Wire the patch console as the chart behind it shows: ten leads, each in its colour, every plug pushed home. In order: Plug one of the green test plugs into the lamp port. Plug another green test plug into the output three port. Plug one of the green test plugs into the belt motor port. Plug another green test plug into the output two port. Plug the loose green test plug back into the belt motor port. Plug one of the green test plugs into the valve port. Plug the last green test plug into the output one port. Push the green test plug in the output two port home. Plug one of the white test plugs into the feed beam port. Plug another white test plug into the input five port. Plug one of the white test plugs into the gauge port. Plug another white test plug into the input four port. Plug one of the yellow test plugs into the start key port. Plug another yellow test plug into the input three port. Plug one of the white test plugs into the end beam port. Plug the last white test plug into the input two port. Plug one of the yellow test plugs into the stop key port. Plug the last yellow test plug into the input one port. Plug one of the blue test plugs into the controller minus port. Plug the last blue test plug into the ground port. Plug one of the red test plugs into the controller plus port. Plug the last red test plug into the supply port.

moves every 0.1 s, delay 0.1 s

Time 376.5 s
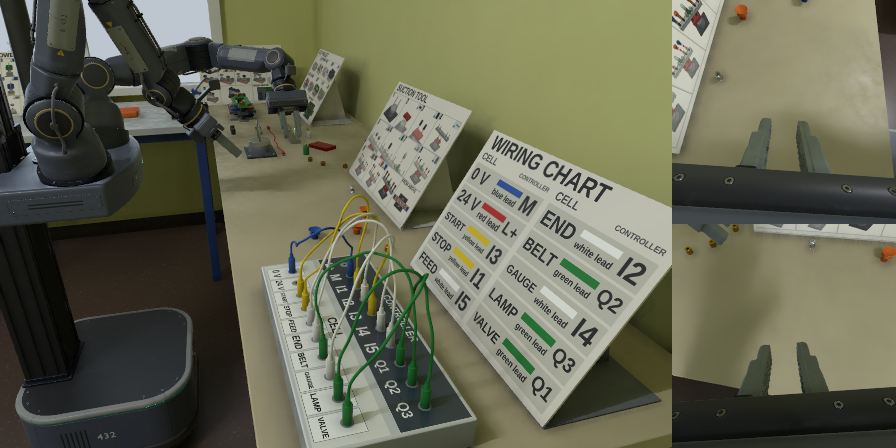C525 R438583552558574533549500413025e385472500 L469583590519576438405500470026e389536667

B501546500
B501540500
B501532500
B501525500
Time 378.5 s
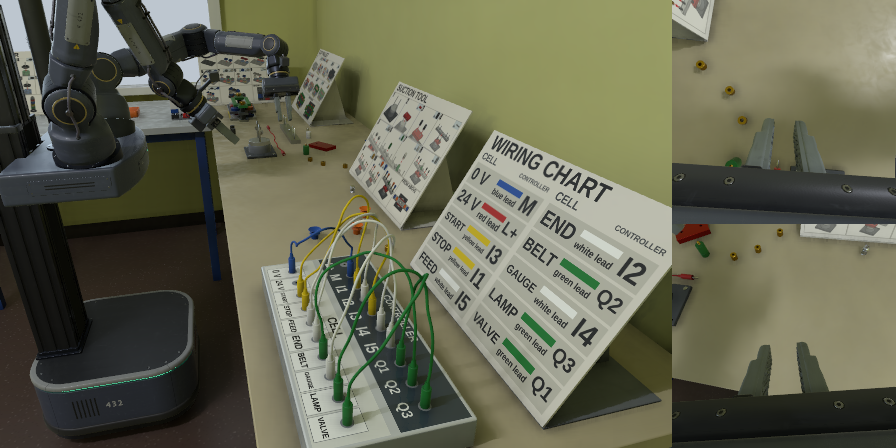C525 R432583575558574533549500413025e380472521 L459583635513590459404501471020e379525691

L490498541513500504500
L490497541513500504500e495490500
L490498542514501504500
L491498542514501504500
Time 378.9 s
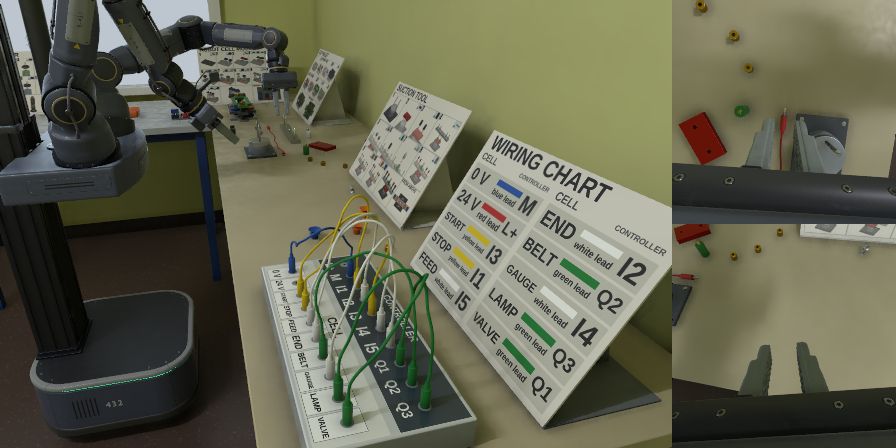C525 R432583575558574533549500413025e380472521 L456582651509596474404501471020e377521691

L492499542514500504500
L491500544514500504500
L490500543513500504500e497496501
L489500542513500504500
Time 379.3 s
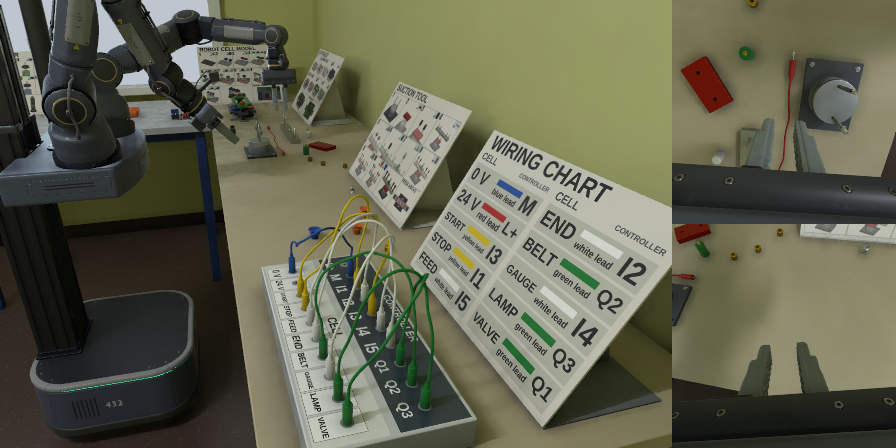C525 R432583575558574533549500413025e379472521 L452582671502600496404501472020e374517691

L488502542514500504500
L488506541514501503500
L488509539513501503500
L487510539513500504500e497502504
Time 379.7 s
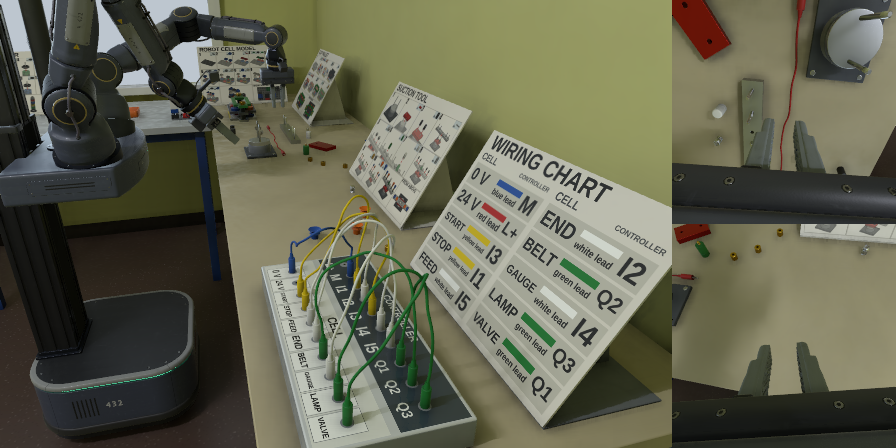C525 R432583575558574533549500413025e379472521 L447584688497599514404501473020e372515692

L487509538513500504500
L487509539514500504500
L487509540514500503500
L488509540513500503500e499505504
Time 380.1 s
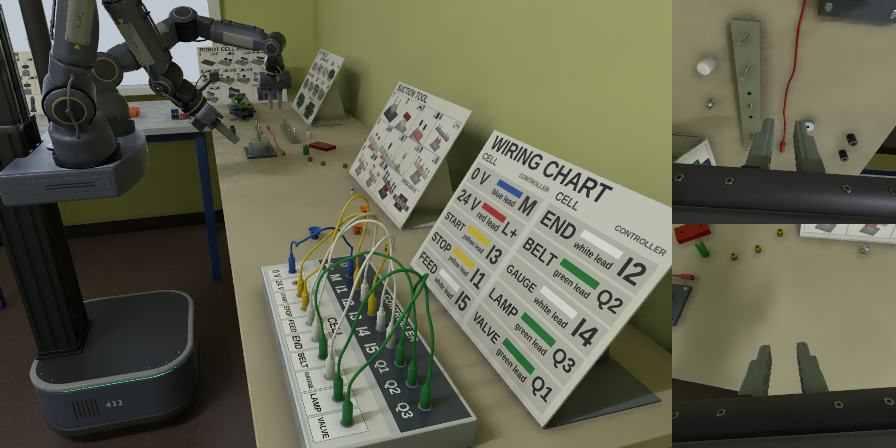C525 R432583575558574533549500413025e380472521 L442588704491594533404500473020e371515693

L488509542513500504500
L489508540513501504500
L488507539514501504500
L488508537513500503500
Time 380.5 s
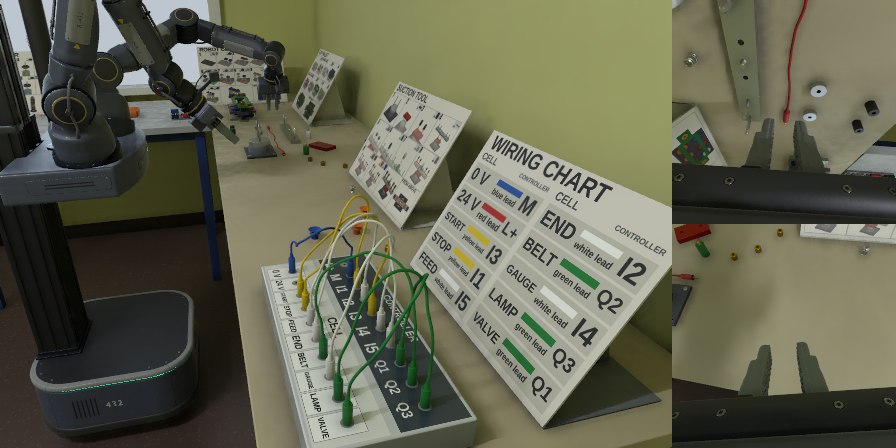C525 R432583576558574533549500413025e380472521 L438592720487587547404500473020e371517694

L489509536513500503500e502511503
L490508533512501503500
L491506529510500503500
L493503521507500502500
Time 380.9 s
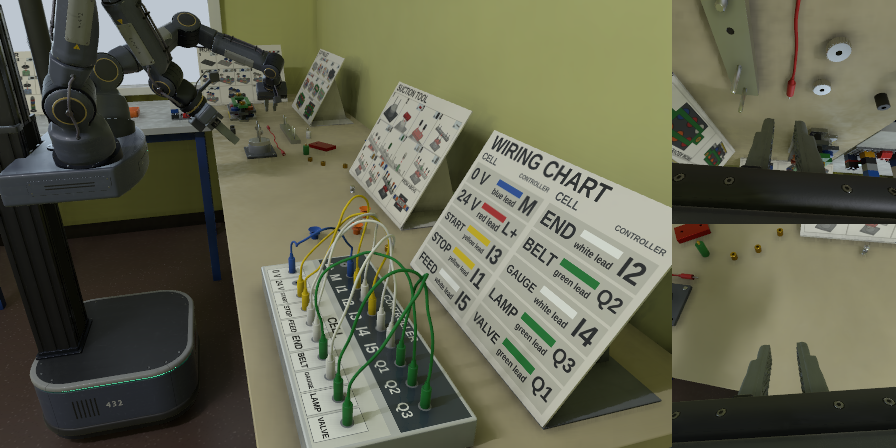C525 R432583576558574533550500413025e380472521 L434596735483576562403500474020e371520695

L496502513505500501500
L498500505
hold
hold
